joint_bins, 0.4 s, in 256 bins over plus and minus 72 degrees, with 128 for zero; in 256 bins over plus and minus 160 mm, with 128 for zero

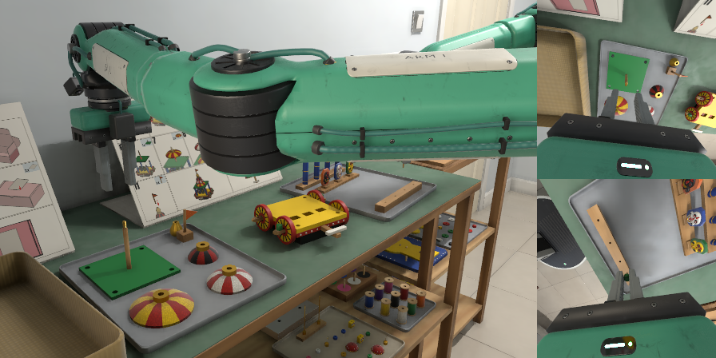R joints 97 54 -108 113 -91 77 -14, 530 -268 97, 1 0 -100, 95 -31 0, 11. L joints 85 34 -76 54 80 -97 8, 769 357 171, 0 0 -100, -19 -98 0, 30. Torso joints 625. Base. Camera 130 815 436, 56 -76 -33, -81 -59 0

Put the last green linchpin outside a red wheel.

126 105 134 115 132 130 138 0 128 128 128 129 128 128 128 70 128 128 128 128
